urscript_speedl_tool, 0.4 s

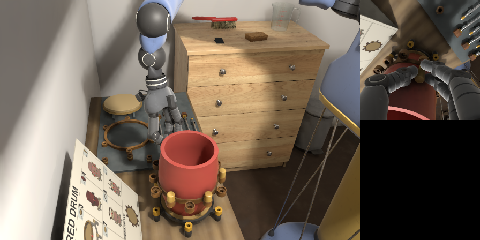R -24 591 714, 17 96 -21, 58 8 81, 8, tips 0 -15 176, 15 10 177, -15 19 179. Base. Camera 782, 2 58 81, 100 -3 0

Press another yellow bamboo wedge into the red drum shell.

speedl(in_tool([0.020, 0.010, 0.060, 0.09, -0.02, -0.02]), a=5)
rq_move(255)
set_thumb([0.000, -0.003, 0.003])
set_index([0.000, 0.003, 0.000])
set_middle([0.000, 0.000, 0.000])
set_base([0.000, 0.000, 0.000])
